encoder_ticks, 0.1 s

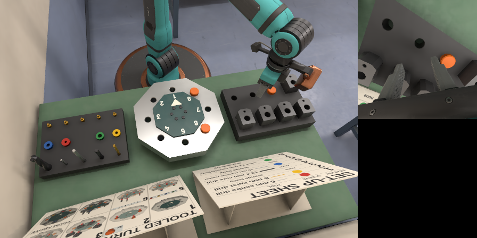R joints -44 -7 112 -1 75 -10, 435 360 110, 1 -1 -100, -81 58 -1, 47. Camera 905 34 777, -47 4 -88, 3 100 3
1545,1973,3321,2040,2896,1936,47

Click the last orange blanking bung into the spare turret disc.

1484,1992,3318,2046,2883,1985,47
